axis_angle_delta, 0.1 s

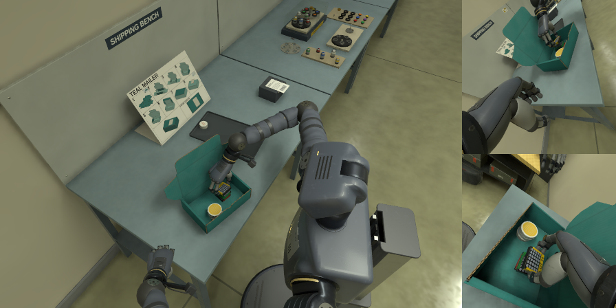R 413 -268 67, -1 0 -100, 57 82 -1, 48, tips 15 14 124, 23 76 125, 6 78 125, -10 43 56, -22 42 51. L 503 112 132, 13 -14 -98, -18 97 -16, 40, tips 14 -19 124, 21 -74 126, 4 -74 125, -13 -75 121, -27 -77 109. Base. Camera 214 411 1152, 14 -62 -77, -98 -22 -1

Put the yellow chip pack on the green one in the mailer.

right position: -0.2 -0.1 -1.7; rotation: -0.05 -0.99 0.11 0.3; gripper: 3.3; thumb: 0.0 1.5 -0.2; index: 0.0 -0.6 -0.1; middle: 0.0 -0.9 -0.2; ring: 0.0 0.0 0.0; little: 0.1 0.0 0.0
left position: -0.1 0.0 0.0; gripper: 4.0; thumb: 0.0 0.0 0.0; index: 0.0 0.1 0.0; middle: 0.0 0.1 0.0; ring: 0.0 0.0 0.0; little: 0.0 0.0 0.0
base: 0.0 0.0 0.0
